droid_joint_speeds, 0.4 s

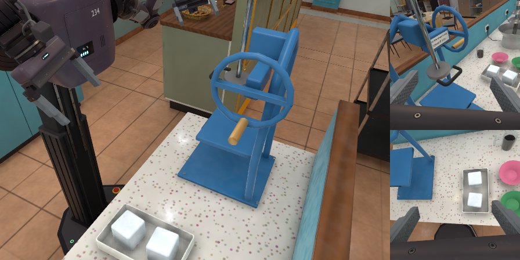R joints 53 128 -11 143 -55 40 -33, 347 -281 506, 50 23 -84, 10 -97 -20, 110. L joints -22 56 71 143 -68 28 -105, 382 242 534, 65 -69 -31, -76 -60 -25, 110. Torso joints 890. Camera 777 -648 871, -30 70 -65, 90 43 5

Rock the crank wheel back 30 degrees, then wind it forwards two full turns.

[-0.07, -0.51, -0.49, -0.17, 0.31, -0.51, 0.60, 0.33, 0.00, -0.01, 0.01, 0.00, -0.01, 0.01, -0.01, 0.00, 0.000]
